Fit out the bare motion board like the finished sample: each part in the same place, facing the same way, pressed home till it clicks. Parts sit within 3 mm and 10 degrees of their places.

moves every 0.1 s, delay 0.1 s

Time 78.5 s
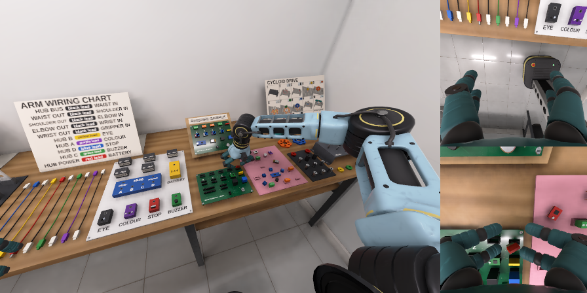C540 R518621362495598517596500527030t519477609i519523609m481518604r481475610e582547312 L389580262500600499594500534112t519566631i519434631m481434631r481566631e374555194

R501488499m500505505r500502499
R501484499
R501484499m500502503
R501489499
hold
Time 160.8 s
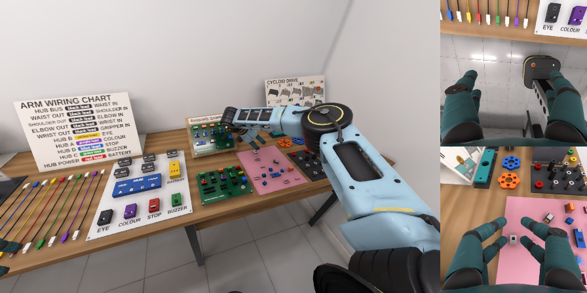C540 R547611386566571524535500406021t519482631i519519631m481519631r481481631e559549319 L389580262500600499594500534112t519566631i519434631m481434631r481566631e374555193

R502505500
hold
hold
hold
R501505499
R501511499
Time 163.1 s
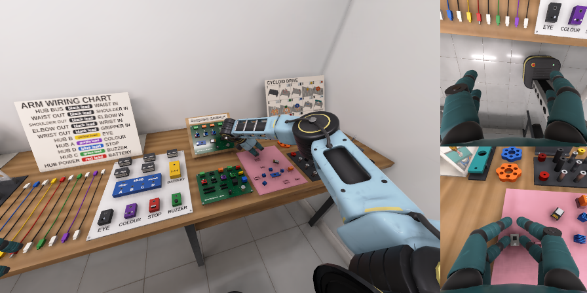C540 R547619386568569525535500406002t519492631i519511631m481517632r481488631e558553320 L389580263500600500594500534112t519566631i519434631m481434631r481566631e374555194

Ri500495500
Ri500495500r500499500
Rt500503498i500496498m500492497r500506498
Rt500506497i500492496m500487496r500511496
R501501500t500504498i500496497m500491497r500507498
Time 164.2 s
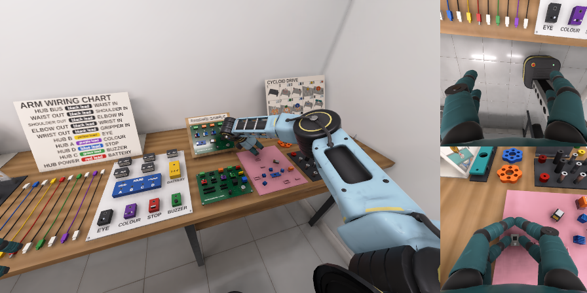C540 R547617386567569526535500406000t519495631i519508631m481516631r481488631e558550319 L390580262500600499594500534112t519566631i519434631m481434631r481566631e374555193

R483463482499502503500
R466473468499502504500
R453484457498502505500i500496499
R447491451498503505500
R445495449497503506500
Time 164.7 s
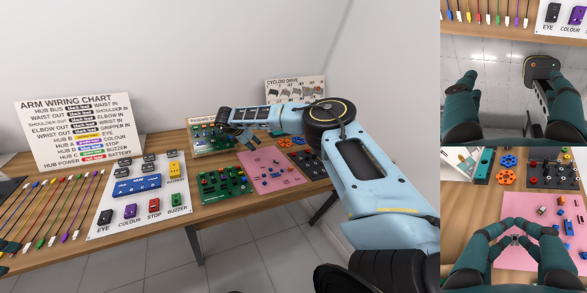C540 R534605375564573524533502406000t519495631i519508631m481516632r481488631e558544318 L389580262500600499594500534112t519566631i519434631m481434631r481566631e374555194

R444498448497504507500
R444501447497504507500i500497498
R444503447497504507500e469495498
R444504447497503506500e464493496
R445506449497503506500e463495495
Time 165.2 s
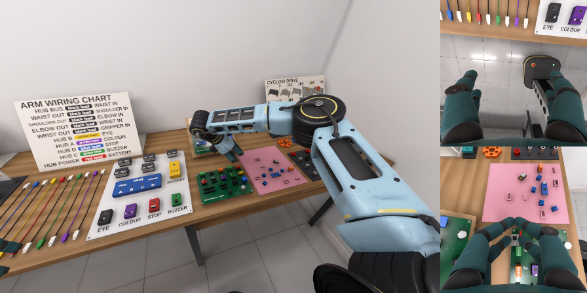C540 R513605357558579520530502404000t519495631i519508631m481516632r481488631e548542318 L390580262500600499594500534112t519566631i519434631m481434631r481566631e374555194

R454513456497503505500
R465520466498502505500
R479525479
R490524489499501502500
R497517495
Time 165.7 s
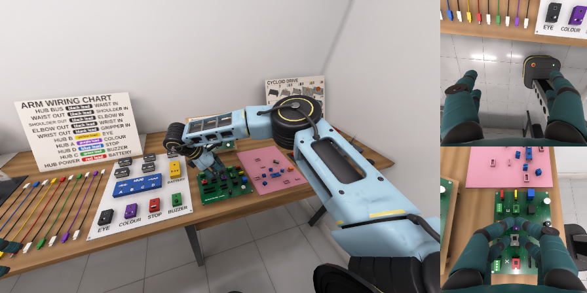C540 R497612343554582516527501404000t519495631i519509631m481516632r481488631e538545317 L390580262500600499594500534112t519566631i519434631m481434631r481566631e375555194

hold
hold
hold
hold
hold
hold
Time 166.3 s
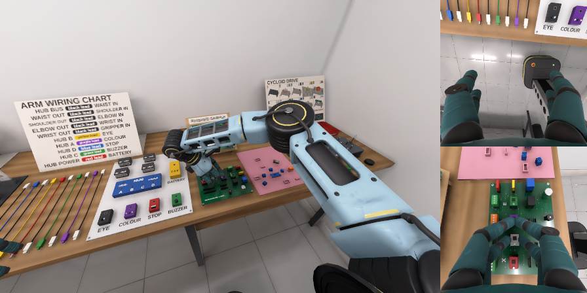C540 R497615342554583516527501404000t519495631i519509631m481516632r481488631e538546317 L390580262500600499594500534112t519566631i519434631m481434631r481566631e375555194

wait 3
R500501500499500501500
R500502501499501501500
R500503501
hold
R502503500
R503503500501500499500
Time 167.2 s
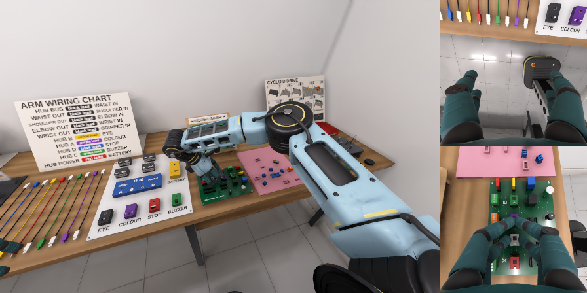C540 R496616343554583514526500403000t519495631i519509631m481516632r481488631e538547317 L390580262500600499594500534112t519566631i519434631m481434631r481566631e375555194

R501503499503500493500
R498502499504500486500
R496502498505500484500
R496502498504500485500
R498502498
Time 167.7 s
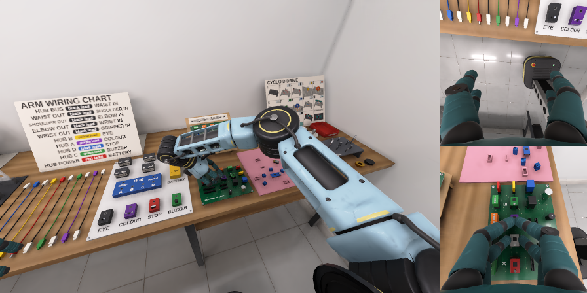C540 R496617343566573517526500403000t519495631i519509631m481516632r481488631e529549315 L390580262500600499594500534112t519566631i519434631m481434631r481566631e375555194

R500501499502499495500
R501501499
hold
hold
hold
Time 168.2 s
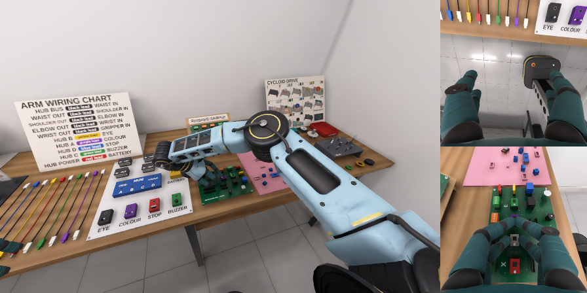C540 R495617343569570519526501404000t519495631i519509631m481515632r481488631e526550314 L390580262500600499594500534112t519566631i519434631m481434631r481566631e375555194

Rt500498499i500500499m500495498r500503498
Rt500491500i500506500m500500499r500498499
Rt500486500i500510500m500503499r500494499
Rt500488501i500510501r500494500
Rm500503500
Rt500498500i500502500m500501500
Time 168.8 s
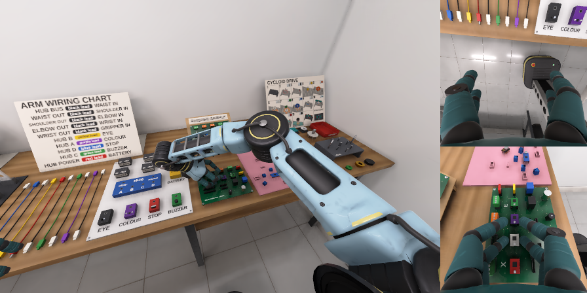C540 R495617343569570519526500404020t519482631i519518631m481518631r481482631e526550314 L390580262500600499594500534112t519566631i519434631m481434631r481566631e375555194

Rr500499500
R501499499
R501498499
R502497498
R502494498
R502490498
R501485499e498489498
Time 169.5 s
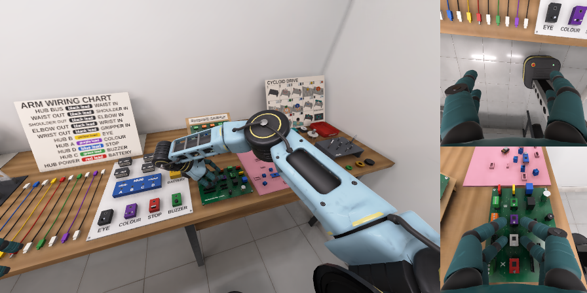C540 R496616342569570519526501404020t519482631i519518631m481518631r481482631e527549314 L390580262500600499594500534112t519566631i519434631m481434631r481566631e375555194

R501483499e496484496
R501486500e496486496
hold
hold
hold
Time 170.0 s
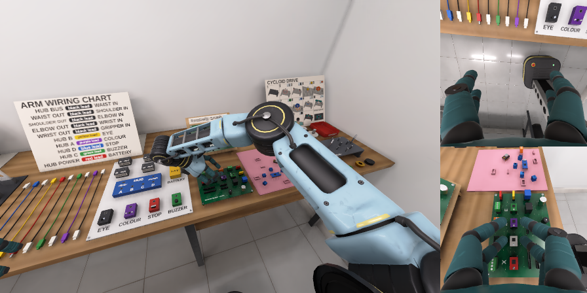C540 R496611342569570519526501404020t519482631i519518631m481518631r481481631e527544313 L390580262500600499594500534112t519566631i519434631m481434631r481566631e375555194

hold
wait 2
R500500499500493501500t500504500i500496500m500495500r500505500
R499500498499485502500
R496501498498472505500t500504500
R494501498496460507500t500505500i500496500m500495500r500505500
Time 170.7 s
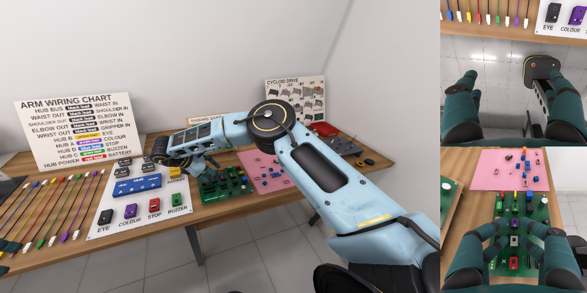C540 R495611342564571528539500408013t519485631i519515631m481514631r481486631e529542314 L390580262500600499594500534112t519566631i519434631m481434631r481566631e375555194

R491501499494449509500i500496500m500495500r500505500
R488501499491440509500t500505500m500495500
R486502498489435508500t500505500i500496500m500495500r500505500
R484502498488433506500t500505500i500496500m500495500r500505500e554487503
R484502497488437504500t500505500m500495500r500505500e551493501
